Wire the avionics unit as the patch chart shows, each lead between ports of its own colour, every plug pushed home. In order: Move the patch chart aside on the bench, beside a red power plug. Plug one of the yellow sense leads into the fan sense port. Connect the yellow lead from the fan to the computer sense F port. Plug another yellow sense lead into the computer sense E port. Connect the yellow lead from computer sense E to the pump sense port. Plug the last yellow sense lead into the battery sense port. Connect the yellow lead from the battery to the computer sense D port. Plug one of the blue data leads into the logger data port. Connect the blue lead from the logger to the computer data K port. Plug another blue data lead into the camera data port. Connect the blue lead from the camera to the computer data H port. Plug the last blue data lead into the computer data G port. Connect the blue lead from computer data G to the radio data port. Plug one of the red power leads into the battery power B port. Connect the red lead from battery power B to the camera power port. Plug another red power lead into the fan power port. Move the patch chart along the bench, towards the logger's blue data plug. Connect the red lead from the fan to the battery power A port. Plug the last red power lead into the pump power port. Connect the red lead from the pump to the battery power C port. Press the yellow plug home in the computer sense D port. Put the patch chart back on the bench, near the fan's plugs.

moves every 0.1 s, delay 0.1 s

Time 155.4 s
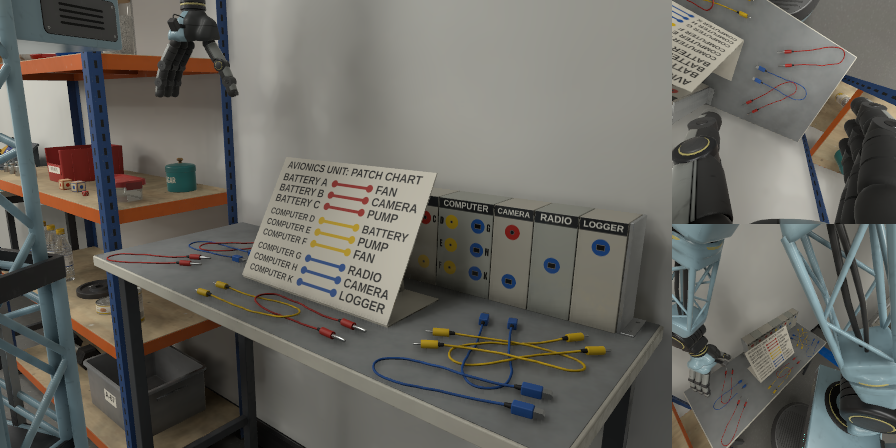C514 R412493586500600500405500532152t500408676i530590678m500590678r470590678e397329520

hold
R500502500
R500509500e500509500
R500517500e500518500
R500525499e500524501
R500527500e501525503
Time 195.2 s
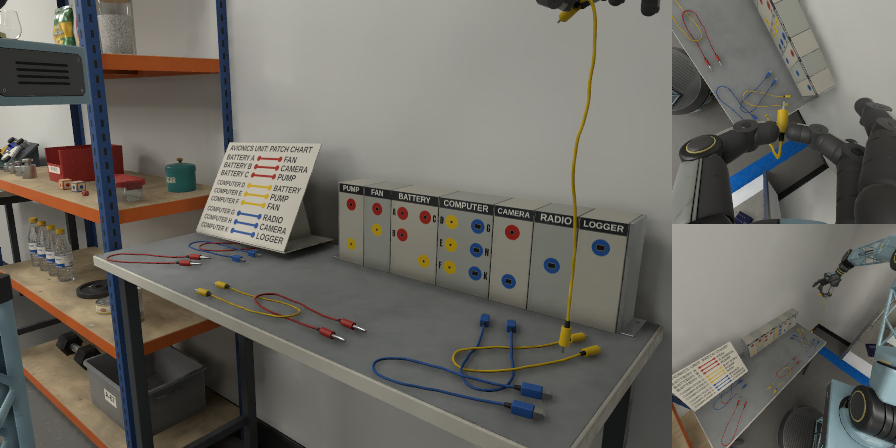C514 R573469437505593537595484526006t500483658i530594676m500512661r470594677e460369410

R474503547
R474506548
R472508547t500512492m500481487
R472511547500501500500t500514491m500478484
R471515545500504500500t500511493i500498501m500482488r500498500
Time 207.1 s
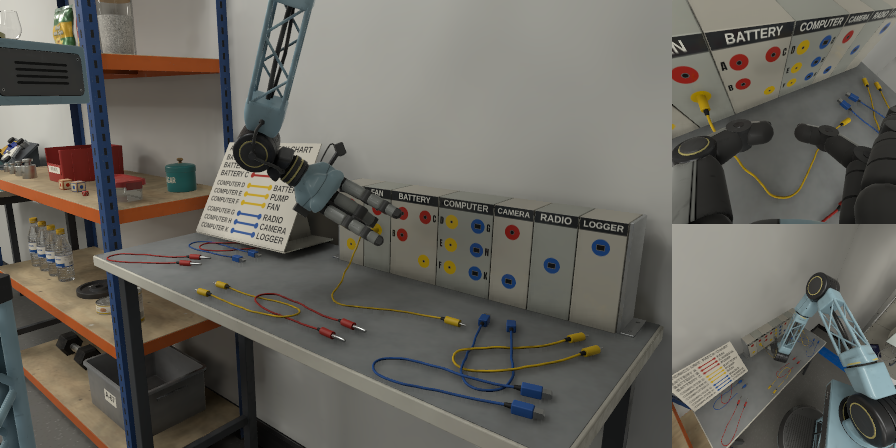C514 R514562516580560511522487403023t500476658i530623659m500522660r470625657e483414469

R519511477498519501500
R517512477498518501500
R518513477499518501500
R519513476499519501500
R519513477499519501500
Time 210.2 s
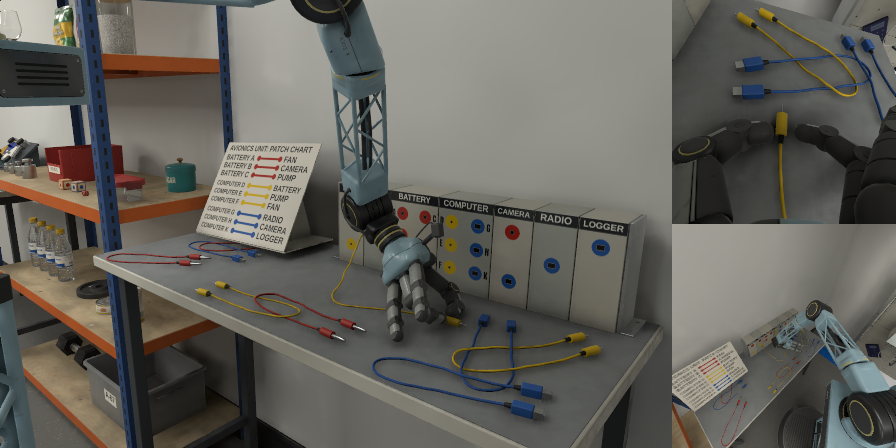C514 R546597476551564442436484425023t500476658i530623659m500522660r470625657e492454460

Rm500495500
Rt500504500m500495500
Rt500503500m500495500
Rt500503500m500495500
Rt500504500m500495500
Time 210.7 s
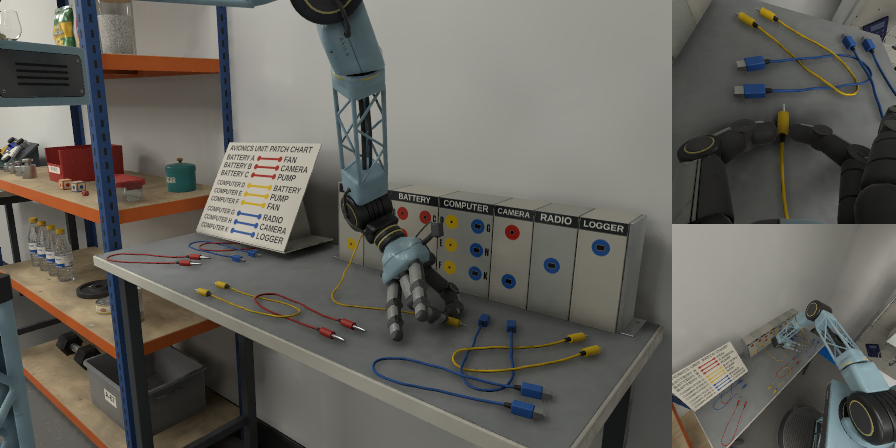C514 R546597477551564442436483425011t500481658i530622660m500515660r470625657e491454460

Rt500504500m500495500
Rt500504500m500498500
R499501500t500503498i500502498m500493496r500499501
Rt500511492i500499501m500481487r500496504
Rt500518488i500496504m500471478r500493506
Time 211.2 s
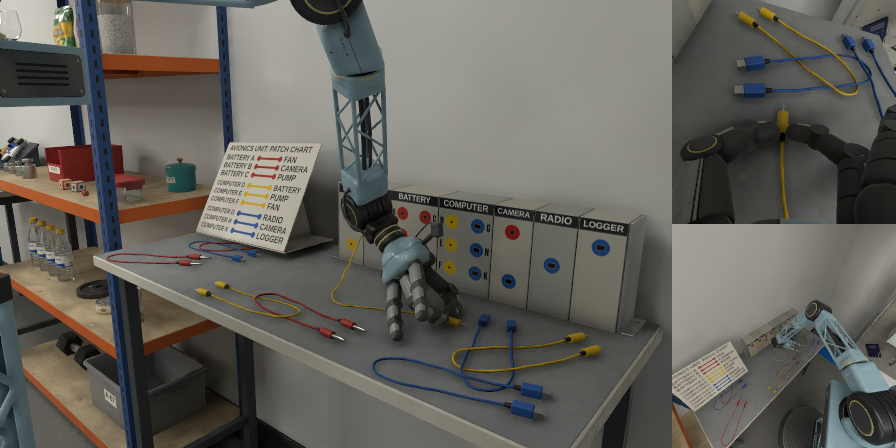C514 R546597477551563442436483425006t500483658i530621660m500512661r470624657e491454460

R499500500t500520486i500493506m500468475r500492506
R499498500t500521486i500492506m500467475r500492506
R499495500i500492506r500492506
R499491501t500519487i500492505m500471479r500492505
R497488502t500516489i500492505m500475483r500492505
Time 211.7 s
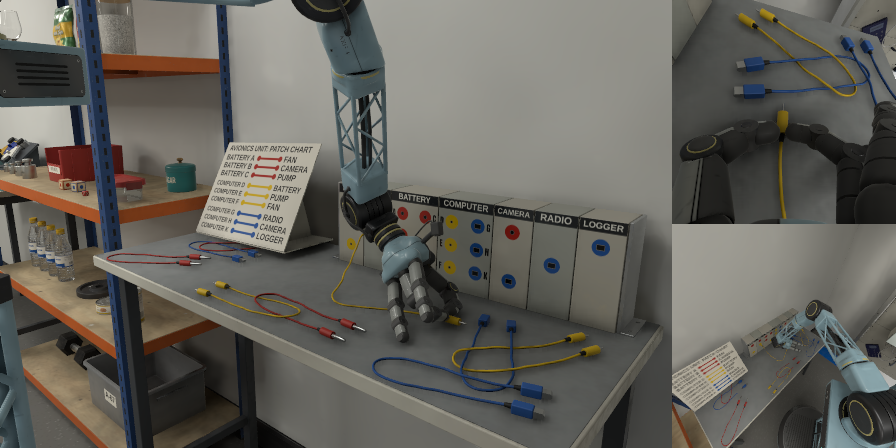C514 R546596477551563442436483425006t500483659i530611668m500512661r470612666e491453460

R495484504t500512492i500492505m500480487r500492505
R495482505t500511493i500492504m500483489r500492505
R496488503i500495503r500492505
R498496501r500491504
Ri500498501
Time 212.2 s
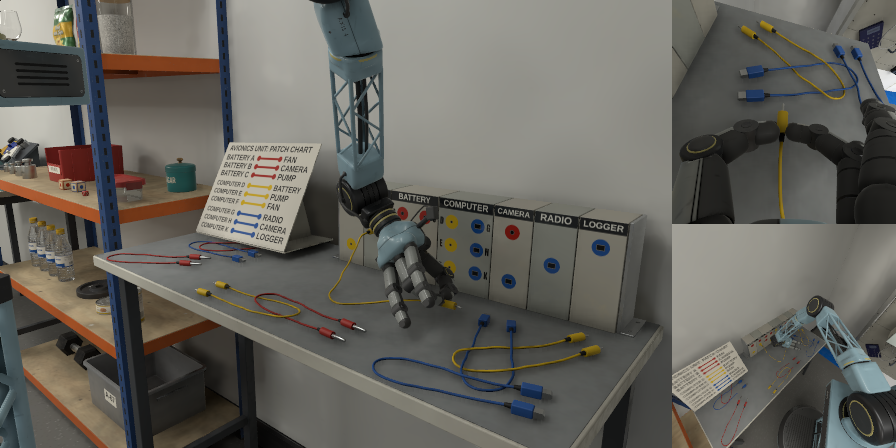C514 R544589478551564442436483425006t500483659i530600674m500512661r470600674e491447460

Ri500499500r500495502
R500498500500499500500
R500491499500492500500i500499500
R500483499500485499500
R499478498501481499500t500512492i500497501m500481488r500501500
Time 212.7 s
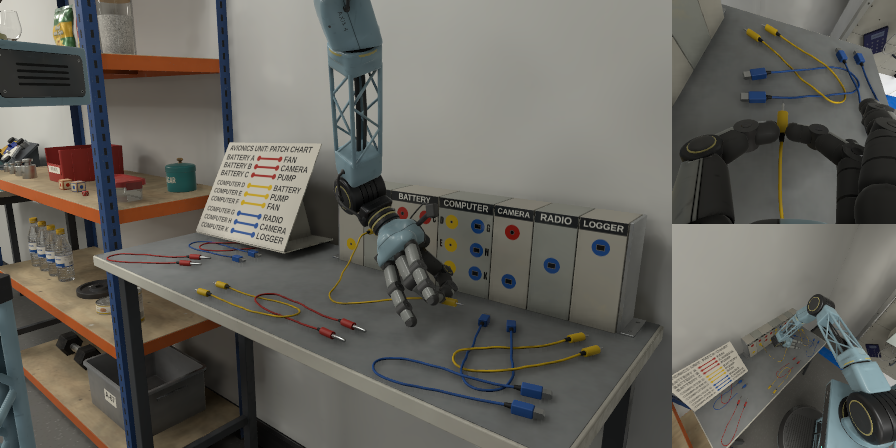C514 R545587478555563446442483421006t500483659i530598675m500512661r470594677e491444460

R499478499501481500500t500514491i500497501m500478485e499467485
R499479501501481500500t500516490m500475483e498470486
R499482505501481500500t500518488m500472480e498475487
R498487511501481500500t500520486m500470477
R499492516501481500500t500522485m500467474
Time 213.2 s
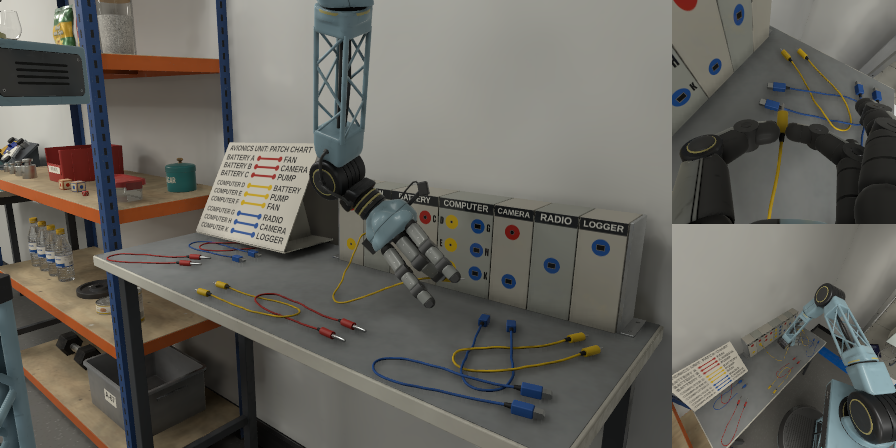C514 R544577480570564469472484405006t500483659i530595676m500512661r470595676e490429454

R499497519501481500500
R499500520501480500500
R499501520501480499500
R499502520501481500500
R499503520502481500500
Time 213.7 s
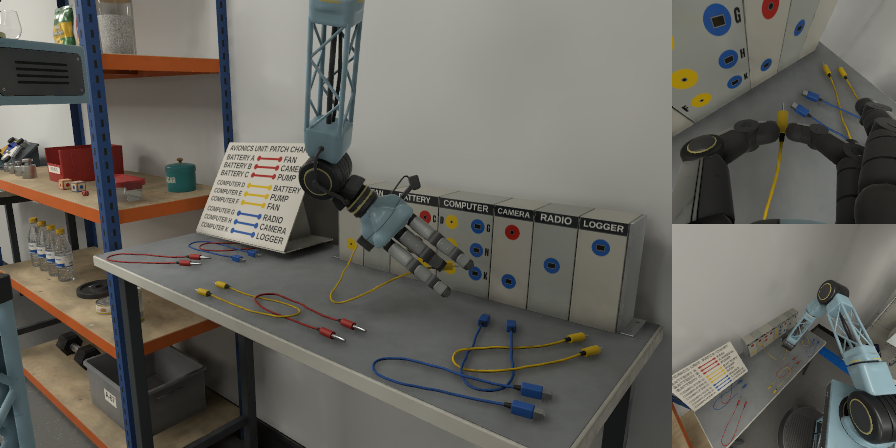C514 R544576491577564495506485401005t500483659i530595676m500512661r470595676e490424452

R500502520502480500500
R501503519502480500500
R502504519501480500500
R502506520501480501500
R502506520502480501500
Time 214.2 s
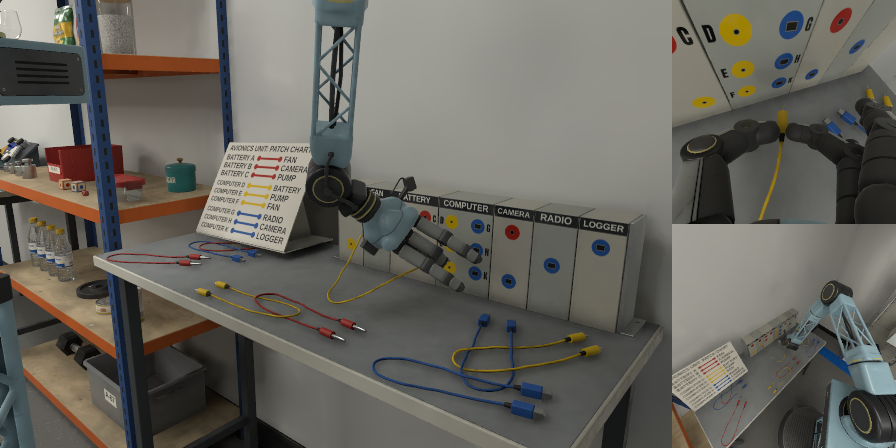C514 R544578502574564522539487409005t500483659i530595676m500512661r470595676e490424447

R503508518502480501500
R504512515501481501500
R507515512501485500500
R508516509501489500500
R505511505501494501500
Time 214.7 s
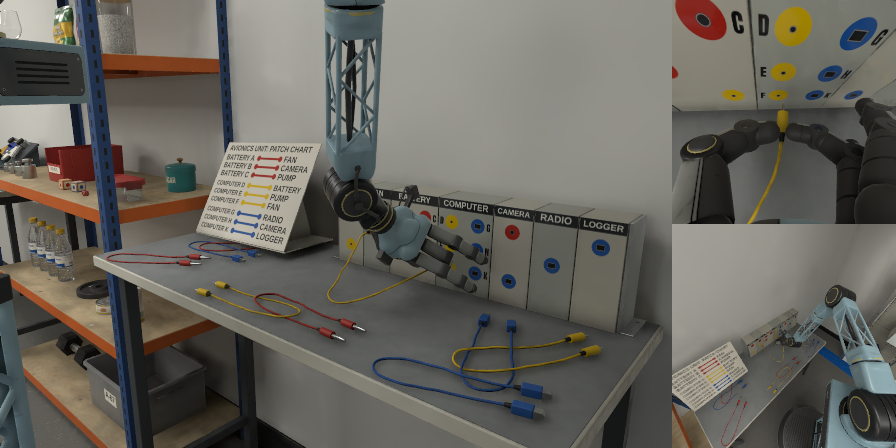C514 R546584510563564544565489425005t500483659i530595676m500512661r470595676e492430439

R503504501
Rt500520485i500499500m500469476r500499500
Rt500517488i500496502m500473481r500496501
Rt500514490i500493503m500478485r500494502
Rt500511493i500495502m500483489
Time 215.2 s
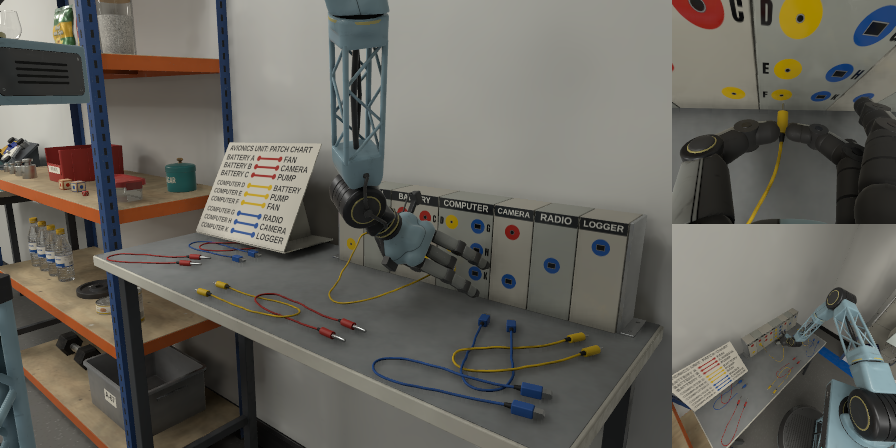C514 R547586511561564547567490427006t500483659i530592677m500512661r470592677e493434436

R501501502i500499500r500500501
R504503505i500503499r500503499
R506504507i500504498
R505502506
R503500504i500503499r500502499
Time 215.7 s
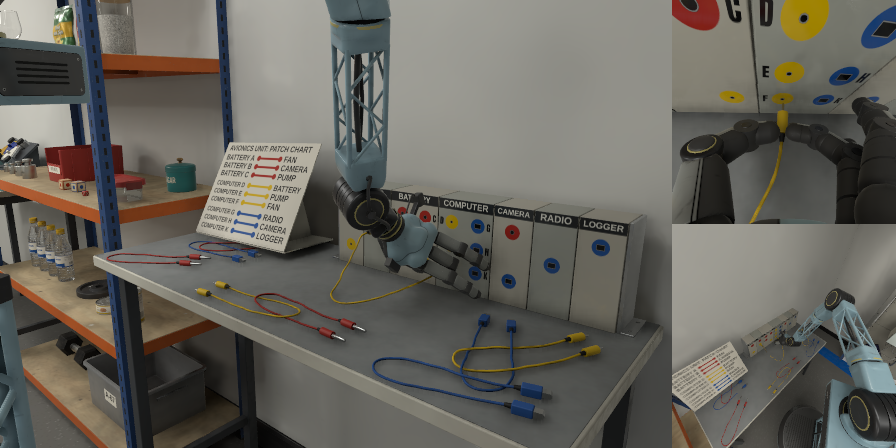C514 R549587513561564547567490427006t500483659i530592677m500512661r470592677e493435437

R502499503
R502500503
R503500503
R502500502
Rt500512492m500481488r500501500
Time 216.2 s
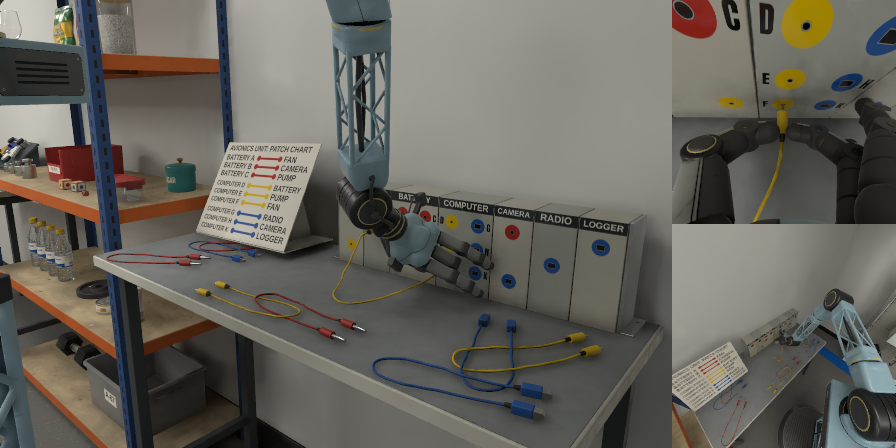C514 R550587514561564547567490427006t500483659i530594677m500512661r470593677e493436439

R501499501t500514491m500478485
Rt500516490m500475483
Rt500518488m500472480
R501500501503499497500t500521486m500468476
R502500501507497492500t500521485m500467474
R502500500511496489500
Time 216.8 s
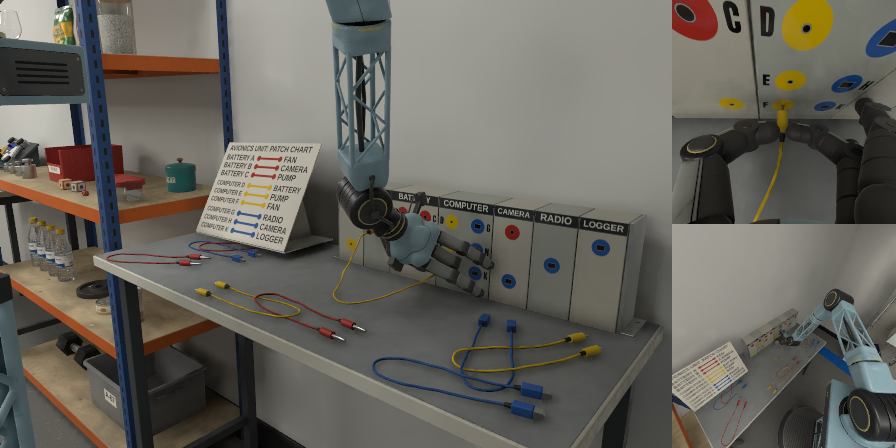C514 R550587515561563548568490427006t500483659i530594677m500512661r470594677e493437437

R502499500512496487500
R502499500513496487500e501542466
R502499501513496488500
R502500501513496488500
R503500502513495487500
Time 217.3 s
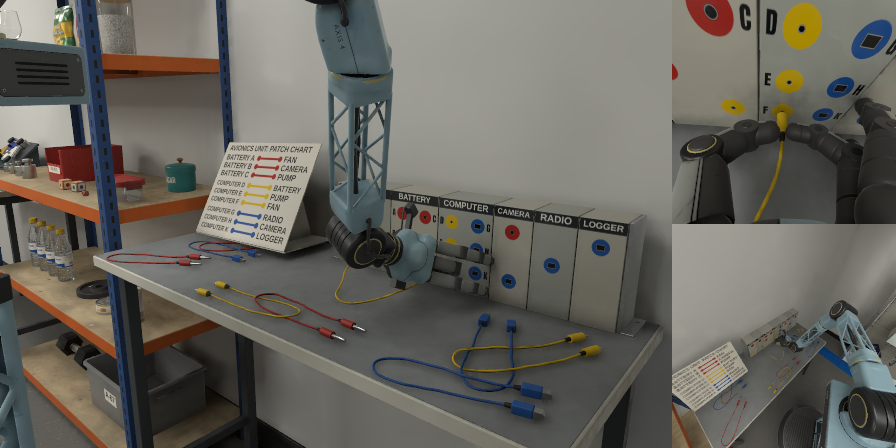C514 R551586515568539562570489430005t500483659i530594677m500512661r470594677e494455422

R503500504511496490500
R504499505
R506499507
R507499509501500499500
R508499510
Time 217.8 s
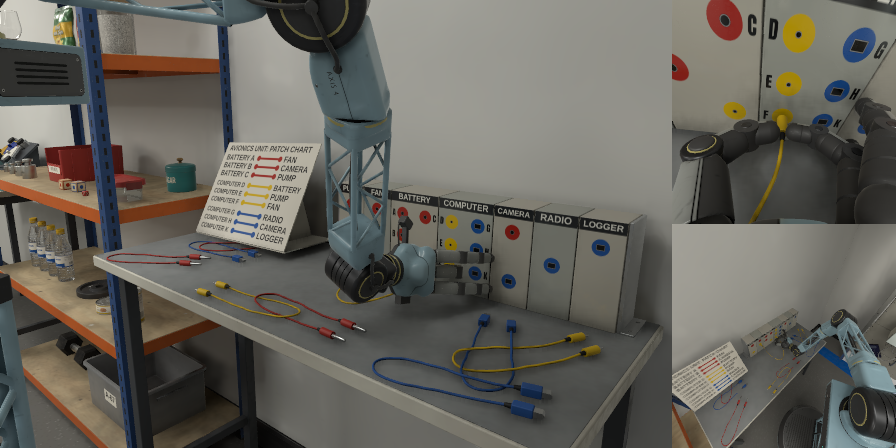C514 R551586515569522569572489432006t500483659i530594677m500512661r470594677e492467417

R508499509
hold
R508499509
hold
hold
R504499505
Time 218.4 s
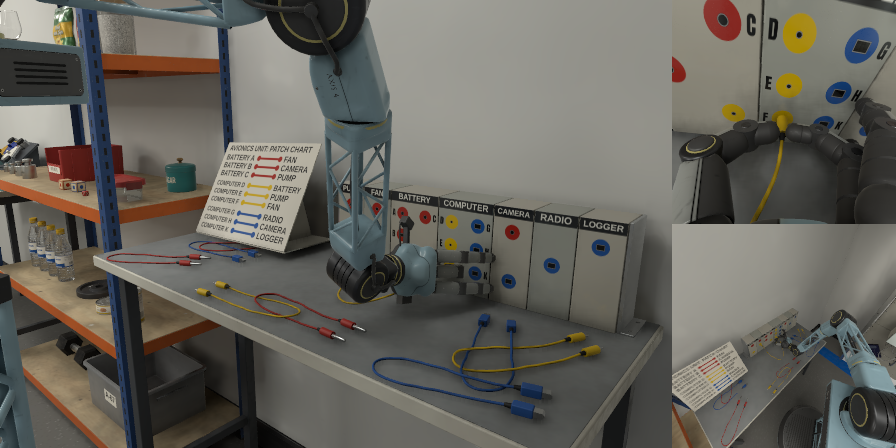C514 R552586516569522569572489432006t500483658i530595676m500512660r470594677e492467418

R501499502t500517490m500474483
R501499501t500506497m500490495
Rt500499500m500499500
Rm500501500
Rt500499500
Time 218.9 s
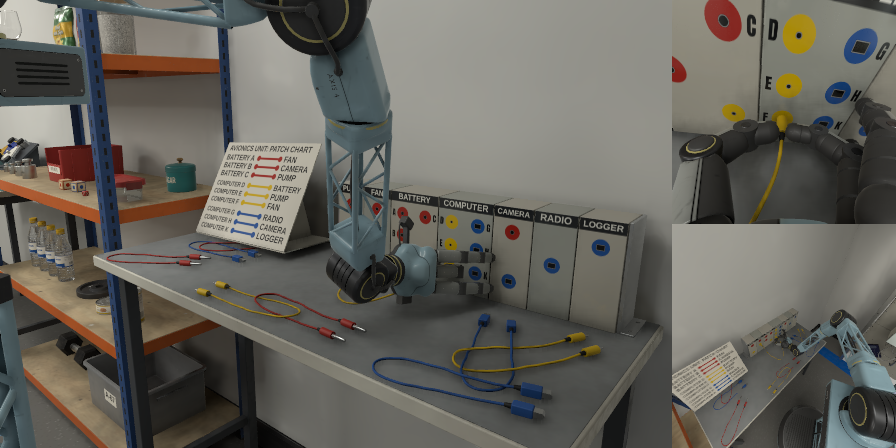C514 R552586516569521569572489432006t500482658i530595677m500512661r470594677e492467418

Rt500498500m500502500
Rt500496500m500503500
Rt500492500i500507497m500509500r500510495
Rt500494500i500515492r500517491
Rt500498500i500517490m500505500r500521487
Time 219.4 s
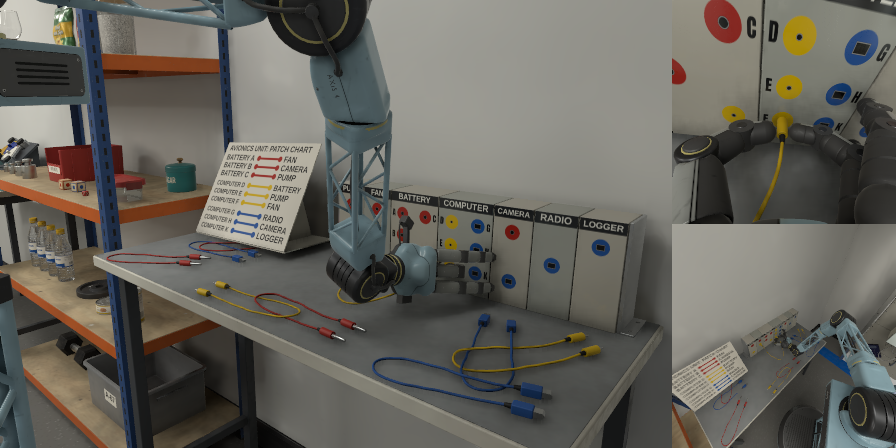C514 R552586516569521569572490431018t500477658i530599675m500518661r470600674e492468418

Ri500522484r500518487
R499500500i500516488r500513490
R499499499499500501500t500501500r500508493
R495494495495501505500i500504497r500504496
R491487490490501509500r500502498
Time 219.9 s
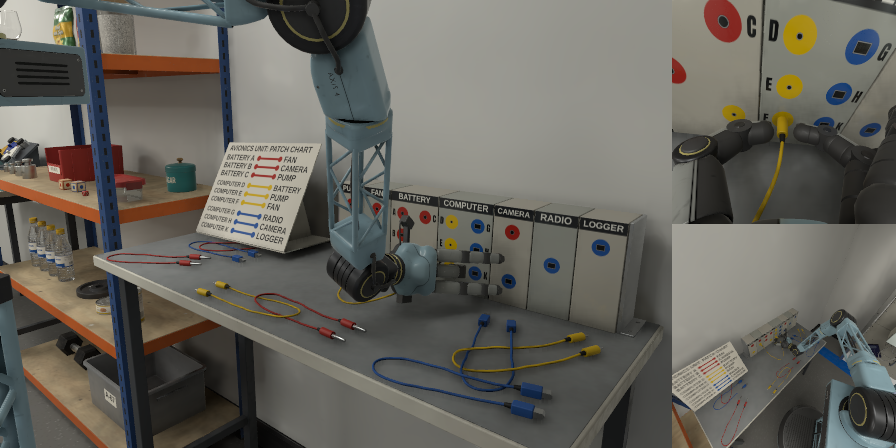C514 R552586516569523569572490432021t500476658i530623658m500521661r470623659e493467418

R488483487487502512500i500501499r500502499
R487483487486502513500
R487483488486502513500
R489484489486502513500i500502498
R492489493i500503497
